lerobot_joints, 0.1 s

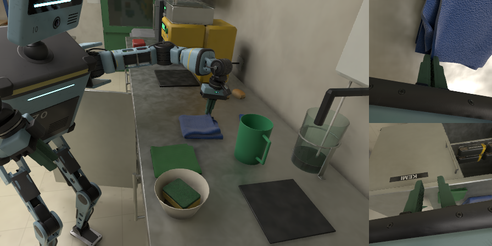R joints 129 63 -75 132 -81 78 -159, 423 -184 131, 29 37 -89, -78 62 0, 26. L joints 133 59 -101 70 -77 96 -35, 550 475 42, -10 -11 -99, -71 -69 15, 3. Torso joints 365. Camera 944 -434 568, -42 74 -52, 85 53 8
{"right_j1.pos": 128.9, "right_j2.pos": 62.6, "right_j3.pos": -75.1, "right_j4.pos": 132.1, "right_j5.pos": -80.7, "right_j6.pos": 77.8, "right_j7.pos": -159.3, "right_grip.pos": 24, "left_j1.pos": 132.9, "left_j2.pos": 59.2, "left_j3.pos": -101.4, "left_j4.pos": 70.0, "left_j5.pos": -76.5, "left_j6.pos": 96.3, "left_j7.pos": -35.2, "left_grip.pos": 3, "t1.pos": 365.5}

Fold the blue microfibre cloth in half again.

{"right_j1.pos": 129.0, "right_j2.pos": 62.6, "right_j3.pos": -75.0, "right_j4.pos": 132.2, "right_j5.pos": -80.7, "right_j6.pos": 77.8, "right_j7.pos": -159.3, "right_grip.pos": 24, "left_j1.pos": 133.9, "left_j2.pos": 60.0, "left_j3.pos": -101.3, "left_j4.pos": 72.8, "left_j5.pos": -77.5, "left_j6.pos": 96.2, "left_j7.pos": -33.3, "left_grip.pos": 1, "t1.pos": 365.5}
